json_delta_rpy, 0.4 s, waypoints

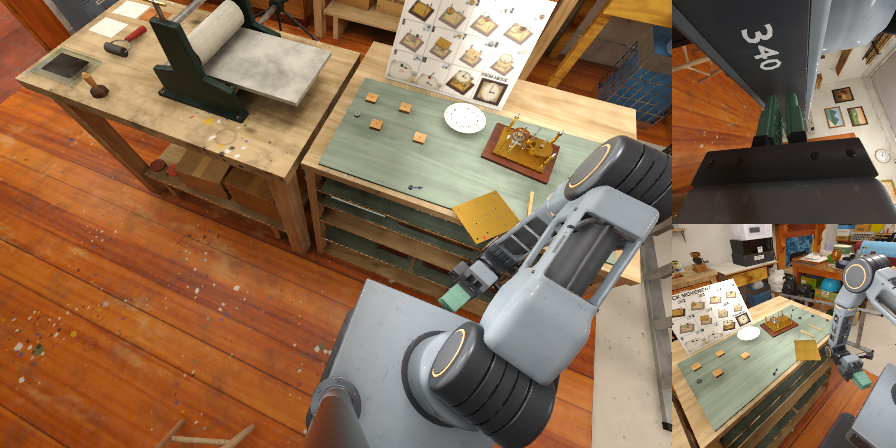R 207 11 80, -88 48 4, 4 0 100, 9. Base. Camera -3 191 729, 40 17 -90, 39 -92 0

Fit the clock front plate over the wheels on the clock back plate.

{"arm": {"position": {"x": 26.3, "y": -41.6, "z": 27.0}, "rotation": {"roll": 0.4, "pitch": 0.0, "yaw": 27.7}, "grip": 0.10}, "base": {"forward": -0.1, "left": 0.0, "turn_left": 0.0}}
